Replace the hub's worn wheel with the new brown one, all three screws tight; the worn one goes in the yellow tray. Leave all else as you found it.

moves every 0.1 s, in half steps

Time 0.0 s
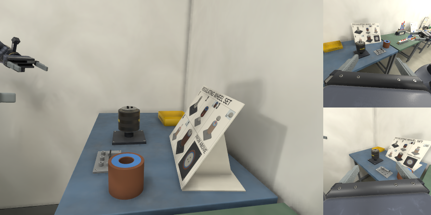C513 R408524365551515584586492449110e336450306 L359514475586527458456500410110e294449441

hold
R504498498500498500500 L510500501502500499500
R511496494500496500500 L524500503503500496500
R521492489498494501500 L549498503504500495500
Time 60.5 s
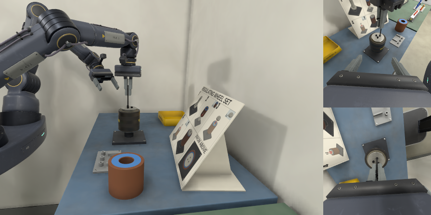C513 R466539470500600500401500510005e424481403 L437537501556561444429500429088e349451509

R504498495500614500500
R504496495500614500500
R503498494500614500500
R502498492502614499500e494492501
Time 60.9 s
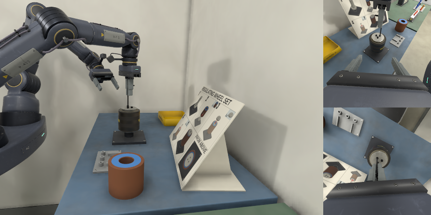C513 R467538470500600500435500576005e422479405 L437537501556561444429500429088e348451509

R500500491500610500500
R499500489500610500500
R498498492502612499500
R496496493502614499500
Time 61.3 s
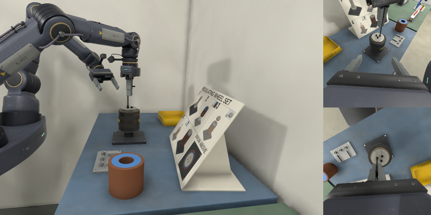C513 R467539468500600500514500599005e419476405 L437537501556561444429500429088e348451509

R493498492500612500500
R493498492500614500500e489488506
R494498494500612500500e489490504
R493498495500608500500e486490508
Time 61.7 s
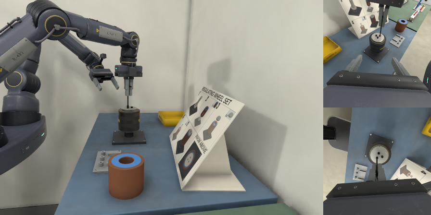C513 R466538467500600500584500555005e416473407 L437537501556561444429500429088e349451509

R494498497500586500500
R496500497500554500500
R496506497500528500500
R496512497
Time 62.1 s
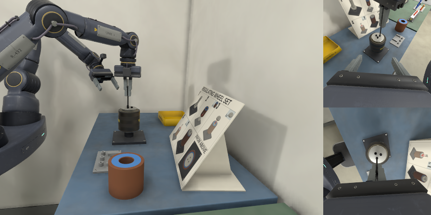C513 R465539467500600500600500501005e414472408 L437537501556561444429500429088e349451509

R498508496502492499500
R500504496500474500500
R501500497500438500500
R504500498500402500500
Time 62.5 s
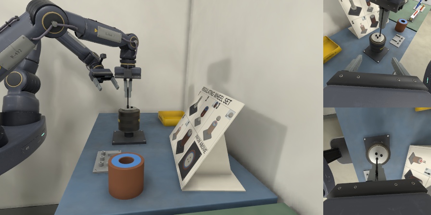C513 R466540467500600500597500523005e415472407 L437537501556561444429500429088e349451509

R504500500500386500500
R503500501498386501500
R502500504500382500500e522520495
R501500502500386500500
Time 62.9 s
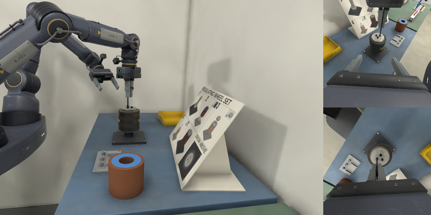C513 R467540468500600500554500584005e419476406 L437537501556561444429500429088e349451509

R499500503500384500500
R497500504500384500500
R496500502500384500500
R495500503500386500500e518520495
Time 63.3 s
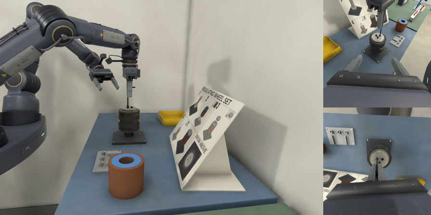C513 R467540469500600500459500591005e422478404 L437537501556561444429500429088e349451509

R494500501498386501500
R494500501498382501500
R493500499500382500500
R492500498500382500500
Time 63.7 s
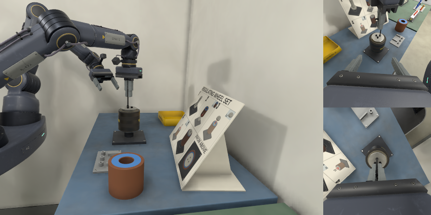C513 R466540470500600500404500527005e425481403 L437537501556561444429500429088e348451509

R491500496500384500500
R493500495500384500500e515514490
R492500493500386500500e517516489
R493500492500386500500e513514491
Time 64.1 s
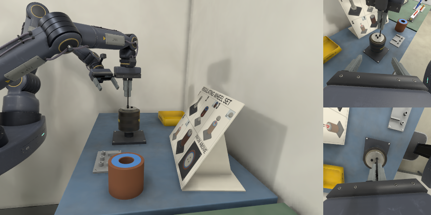C513 R464540470500600501417500444005e427484400 L437537501556561444429500429088e349451509

R495500491499384498500e511512492
R495500491499382498500e513514491
R497500490500382500500
R499500489500386500500
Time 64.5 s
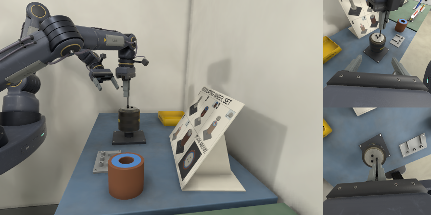C513 R464540469500600500491500400005e429486398 L437537501556561444429500429088e349451509

R500500491500386500500
R500500491499392498500
R501500493499432498500
hold
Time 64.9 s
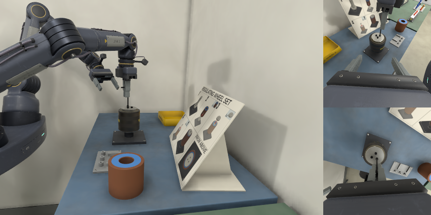C513 R464540468500600501556500417005e431488396 L437537501556561444429500429088e349451509

R498500496498496501500
hold
hold
R498492496500506500500
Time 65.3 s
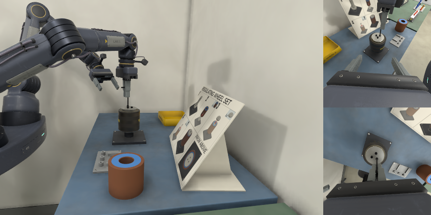C513 R464540468500600500560500420005e431488396 L437537501556561444429500429088e349451509

R499486498500520500500
R497486499500556500500e498496508
R495494503499592498500e494494510
R496498505500608500500
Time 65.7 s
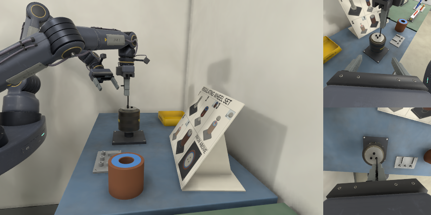C513 R464538468500600500533500406005e430487397 L437537501556561444429500429088e349451509

R497498506500610500500
R500498504500612500500
R502498504500614500500
R504498503500614500500e494494510
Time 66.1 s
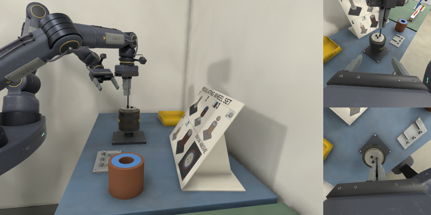C513 R464538469500600500443500418005e427484400 L437537501556561444429500429088e348451509

R504498503500614500500
R503498501500610500500
R504498498499612498500
R504498498499614498500
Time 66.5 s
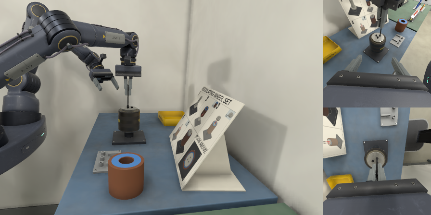C513 R465538470500600500402500479005e425482403 L437537501556561444429500429088e349451509

R504498498500612500500e493498508
R504498495502612499500
R503498494500614500500
R502496495500612500500
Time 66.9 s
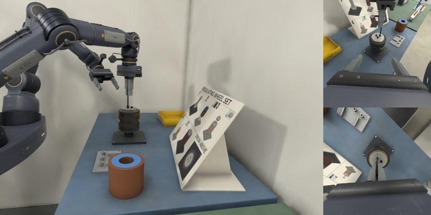C513 R467538470500600500427500568005e423480404 L437537501556561444429500429088e349451509

R502498492500612500500
R500500491502614499500
R500500491502614499500e493490499
R498498492500614500500e492492502
